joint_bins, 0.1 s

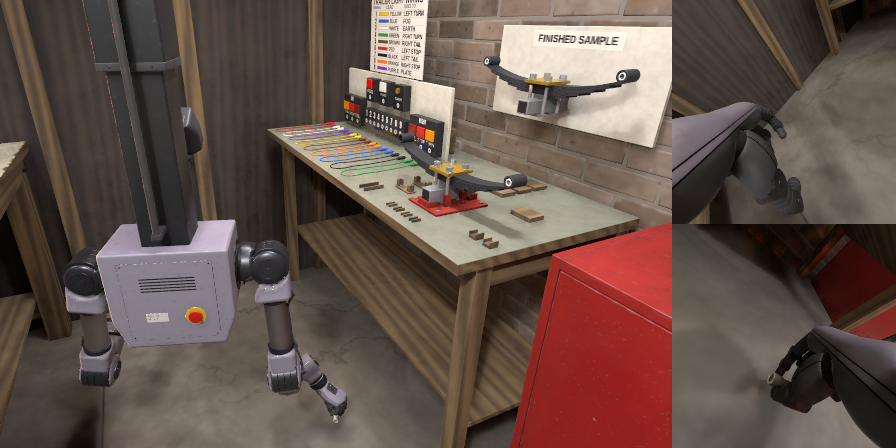R joints -11 4 61 -32 -72 123, 206 -408 51, -10 2 -99, -31 -95 2, 5, tips 16 32 124, 21 59 125, 5 45 63, -12 43 55, -28 40 51. L joints 1 10 129 8 -92 6, 441 299 424, 0 0 -100, -100 1 0, 38, tips 15 -10 115, 24 -82 117, 5 -43 74, -11 -40 66, -27 -38 59. Torso joints 38. Base. Camera -992 -300 1353, 91 -8 -41, -10 -100 -1

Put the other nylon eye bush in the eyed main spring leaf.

125 128 138 129 122 125 0 128 128 128 128 128 128 128 128 128 128 128 128 128 128 128 128 128 128 128 128 128 100 128 128 128 128 128 128 128 128 128 128 128 128 128 128 128 128 128 128 128
